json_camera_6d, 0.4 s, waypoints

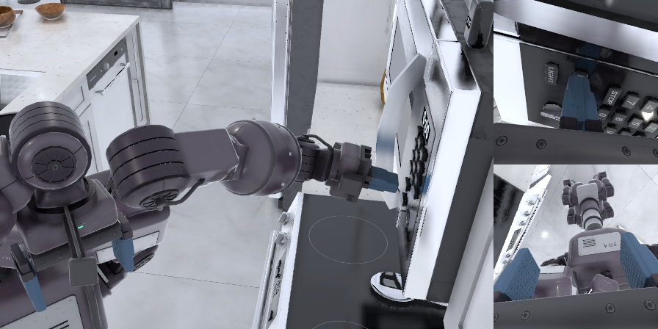R -192 125 621, 0 83 56, -82 32 -48, 94. L 265 32 992, 97 24 -4, 17 -80 -58, 0. Camera 2100, 0 -83 -56
{"right": {"position": [-0.192, 0.125, 0.621], "rotation": [0.579, 0.455, -0.677, -0.816, 0.322, -0.481], "gripper": 0.094}, "left": {"position": [0.265, 0.032, 0.992], "rotation": [0.175, -0.550, 0.817, 0.175, -0.799, -0.575], "gripper": 0.000}}

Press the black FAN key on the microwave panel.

{"right": {"position": [-0.193, 0.125, 0.620], "rotation": [0.579, 0.455, -0.677, -0.816, 0.323, -0.480], "gripper": 0.094}, "left": {"position": [0.244, 0.030, 0.994], "rotation": [0.176, -0.549, 0.817, 0.175, -0.799, -0.575], "gripper": 0.001}}
